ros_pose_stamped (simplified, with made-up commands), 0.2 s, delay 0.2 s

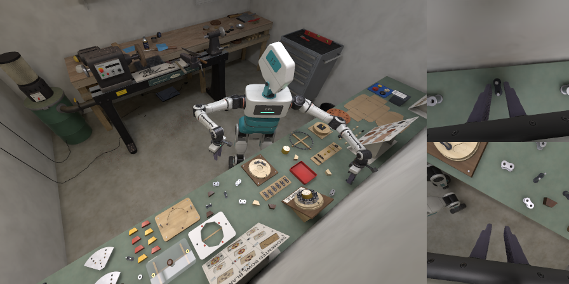R 468 -368 1030, 0 0 -100, 82 -58 0, 30. L 556 589 887, 19 15 -97, 62 -79 0, 30. Base. Camera 1167 -365 2095, -61 -3 -79, -3 100 -1
right_pose: {position: {x: 0.4685, y: -0.3681, z: 1.0296}, orientation: {x: 0.888, y: 0.460, z: 0.001, w: 0.001}}
right_gripper: {position: 0.0297}
left_pose: {position: {x: 0.5558, y: 0.5892, z: 0.8865}, orientation: {x: -0.938, y: -0.324, z: -0.117, w: 0.040}}
left_gripper: {position: 0.0297}
base: {forward: 0.0000, left: 0.0000, turn_left: 0.000}

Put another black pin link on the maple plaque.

right_pose: {position: {x: 0.4684, y: -0.3682, z: 1.0295}, orientation: {x: 0.888, y: 0.460, z: 0.001, w: 0.001}}
left_pose: {position: {x: 0.5579, y: 0.5910, z: 0.8785}, orientation: {x: -0.938, y: -0.324, z: -0.118, w: 0.040}}
left_gripper: {position: 0.0257}
base: {forward: -0.0002, left: 0.0000, turn_left: 0.000}
